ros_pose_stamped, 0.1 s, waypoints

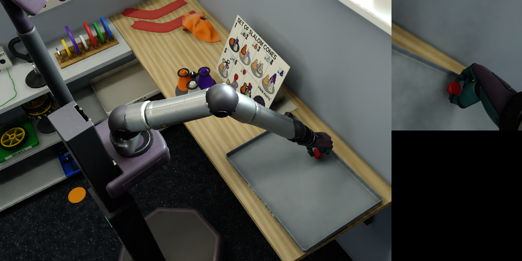R 627 -347 41, 0 0 -100, 95 -31 0, 19, tips 15 23 124, 15 70 125, 6 43 65, -10 41 57, -21 41 52. Base. Camera -191 -992 1434, 29 58 -76, 79 -60 -16
pose: {position: {x: 0.6272, y: -0.3475, z: 0.0409}, orientation: {x: -0.810, y: -0.586, z: 0.000, w: 0.000}}
gripper: {position: 0.0191}
thumb: {thumb_x: 0.0151, thumb_y: 0.0227, thumb_z: 0.1243}
index: {index_x: 0.0153, index_y: 0.0701, index_z: 0.1252}
middle: {middle_x: 0.0063, middle_y: 0.0435, middle_z: 0.0645}
ring: {ring_x: -0.0096, ring_y: 0.0410, ring_z: 0.0573}
little: {little_x: -0.0214, little_y: 0.0405, little_z: 0.0522}
base: {forward: 0.0000, left: 0.0000, turn_left: 0.000}

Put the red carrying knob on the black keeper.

pose: {position: {x: 0.6234, y: -0.3392, z: 0.0669}, orientation: {x: -0.809, y: -0.588, z: -0.002, w: -0.001}}
gripper: {position: 0.0047}
thumb: {thumb_x: 0.0162, thumb_y: 0.0313, thumb_z: 0.1222}
index: {index_x: 0.0163, index_y: 0.0612, index_z: 0.1235}
middle: {middle_x: 0.0063, middle_y: 0.0440, middle_z: 0.0635}
ring: {ring_x: -0.0098, ring_y: 0.0407, ring_z: 0.0576}
little: {little_x: -0.0212, little_y: 0.0410, little_z: 0.0517}
